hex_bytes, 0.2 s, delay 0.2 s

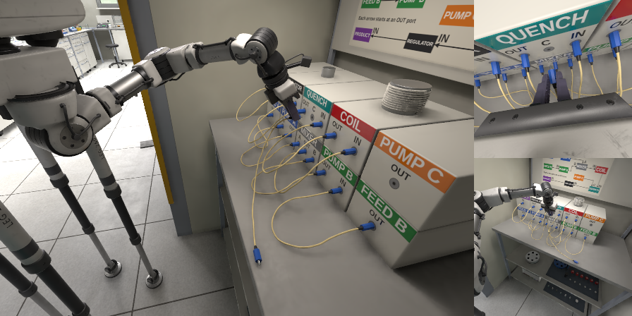R 172 268 624, 50 86 12, 22 0 -98, 14. Base. Camera 454, 0 56 83, 100 0 0

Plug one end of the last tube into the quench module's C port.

827807821800800800FF1800800800
